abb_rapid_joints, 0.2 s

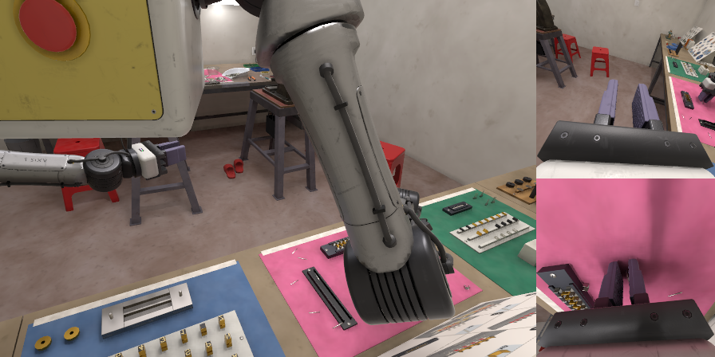R joints -30 19 31 95 31 -77 42, 155 -530 16, 0 0 -100, -94 -34 0, 12. L joints 28 32 -85 107 -83 -25 116, 371 -43 221, 56 -83 0, -83 -56 0, 24. Torso joints 546. Base. Camera -339 -189 554, 86 -11 -51, -10 -99 3
T_ROB_R: MoveAbsJ [-30.4,18.9,30.9,94.9,30.9,-77.4,41.9], vmax, fine, tool0;
T_ROB_R: g_MoveTo 12.2;
T_ROB_L: MoveAbsJ [27.7,32.0,-85.0,107.2,-83.3,-24.7,116.3], vmax, fine, tool0;
T_ROB_L: g_MoveTo 23.5;
Set_torso [545.9];
Set_base [0.0,0.0,0.0];

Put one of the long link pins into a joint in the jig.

T_ROB_R: MoveAbsJ [-30.2,18.8,30.8,94.3,30.8,-76.9,41.7], vmax, fine, tool0;
